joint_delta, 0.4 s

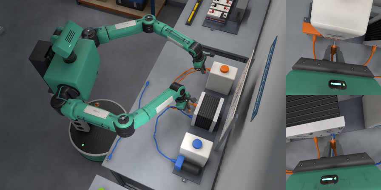R joints 98 14 -103 71 -102 74 -108, 772 -54 134, 39 -8 -92, -20 -98 0, 16. L joints 90 31 -89 62 82 -69 20, 837 255 138, 38 -8 -92, -20 -98 0, 17. Torso joints 629. Base. Camera 748 -791 1564, -17 48 -86, 97 22 -7

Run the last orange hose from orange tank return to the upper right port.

R499489504472505500482484 L497487503471502503483484 B500500500
